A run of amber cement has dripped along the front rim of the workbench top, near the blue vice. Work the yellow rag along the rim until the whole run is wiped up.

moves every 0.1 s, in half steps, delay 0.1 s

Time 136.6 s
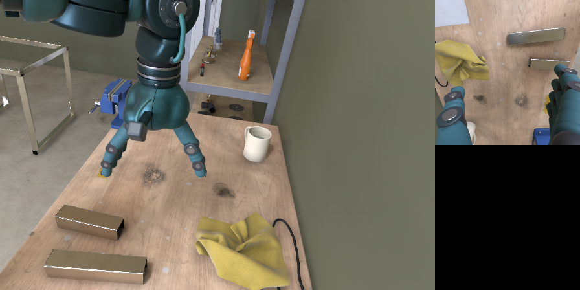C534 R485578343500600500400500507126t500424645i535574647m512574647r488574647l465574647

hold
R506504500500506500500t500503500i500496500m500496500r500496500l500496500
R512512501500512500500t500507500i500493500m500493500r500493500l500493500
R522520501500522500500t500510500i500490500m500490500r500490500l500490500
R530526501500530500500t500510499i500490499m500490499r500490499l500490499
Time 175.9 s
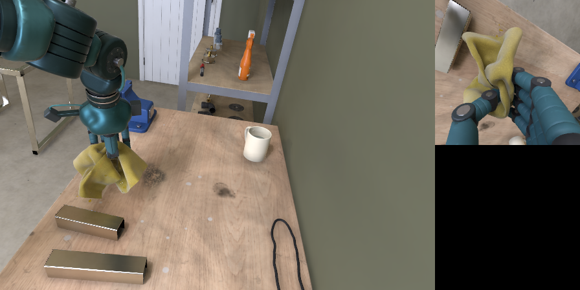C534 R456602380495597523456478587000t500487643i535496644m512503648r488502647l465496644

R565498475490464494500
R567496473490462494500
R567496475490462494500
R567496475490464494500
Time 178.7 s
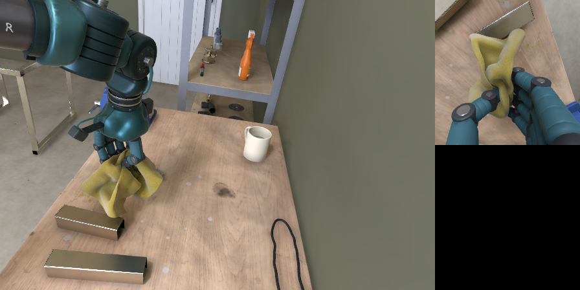C534 R455601373488598512423483561000t500487643i535496644m512503648r488502647l465496644

R393518523509528514500
R407542519508524510500
R427568514506516508500
R456592508504508506500
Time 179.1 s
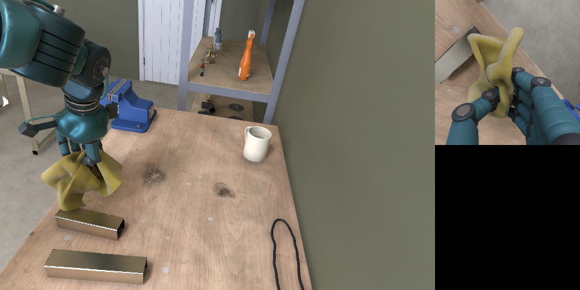C534 R436609377483597520436474572000t500487643i535496644m512503648r488502647l465496644

R480604505
R494596502
R498578500
R500556498
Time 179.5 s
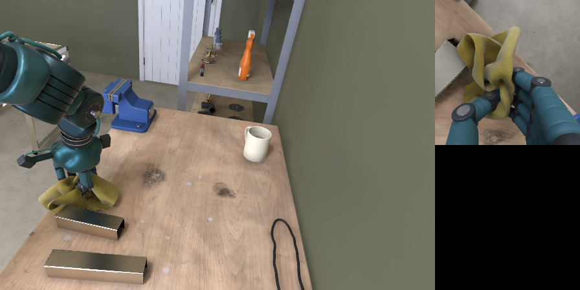C534 R433629378482596521437473573000t500487643i535496644m512503648r488502647l465496644

R500536498
R500516500
hold
hold
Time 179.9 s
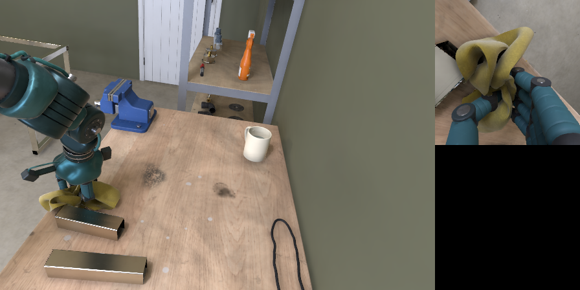C534 R433634377482596521437473573000t500487643i535496644m512503648r488502647l465496644

hold
hold
R500502500
hold
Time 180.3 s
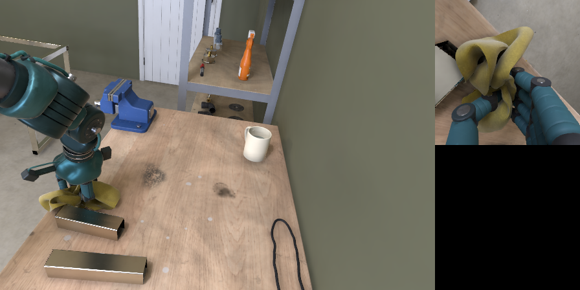C534 R433634377482596521437473573000t500487643i535496644m512503648r488502647l465496644

hold
hold
hold
hold
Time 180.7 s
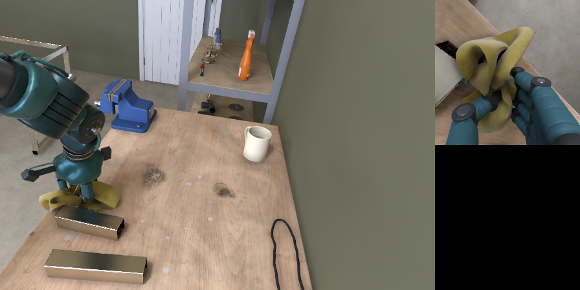C534 R433634377482596521437473573000t500487643i535496644m512503648r488502647l465496644

R500504500
hold
R500502500
hold
